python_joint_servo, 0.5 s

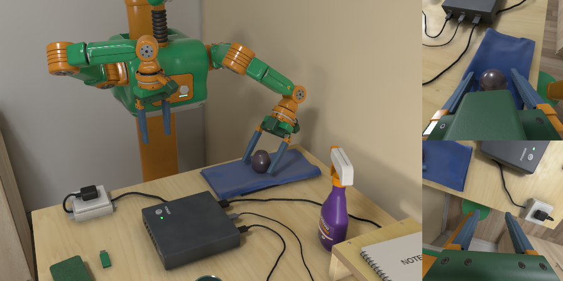R joints 126 37 -99 109 -59 93 56, 313 -110 907, 1 1 -100, 26 -97 -1, 56. L joints 109 -15 128 108 99 93 22, 378 160 779, 26 -64 -73, -93 -37 0, 80. Torso joints 647. Camera 1252 -361 1420, -80 35 -49, 41 91 -2
right.servo_j([2.194, 0.646, -1.722, 1.908, -1.036, 1.616, 0.977])
right.gripper.move(0.056)
left.servo_j([1.902, -0.257, 2.241, 1.893, 1.733, 1.628, 0.376])
left.gripper.move(0.080)
torso.move(0.647)

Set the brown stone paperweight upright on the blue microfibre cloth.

right.servo_j([2.196, 0.646, -1.721, 1.906, -1.034, 1.618, 0.977])
left.servo_j([2.230, -0.306, 2.134, 1.907, 1.436, 1.635, 0.619])
